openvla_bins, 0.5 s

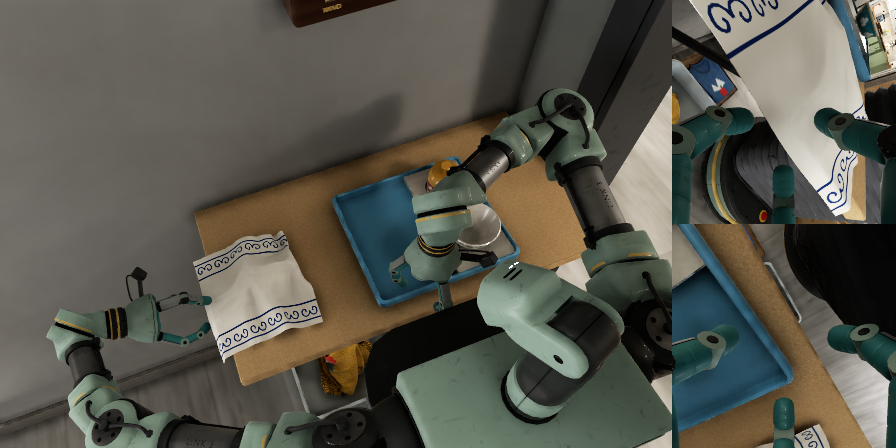R 168 111 990, 5 54 84, -64 66 -39, 73, tips 0 -45 147, 38 22 146, -38 22 146. L -275 177 1109, 88 -8 46, 32 -62 -71, 51, tips 0 34 147, 29 -17 147, -29 -17 146. Base. Camera 1006, -5 -54 -84

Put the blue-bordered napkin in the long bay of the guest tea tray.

128 128 128 128 128 128 132 128 128 128 128 128 128 128 128 128 137 125 129 128 128 128 93 128 128 128 128 128 128 128 128 128 128 128 128
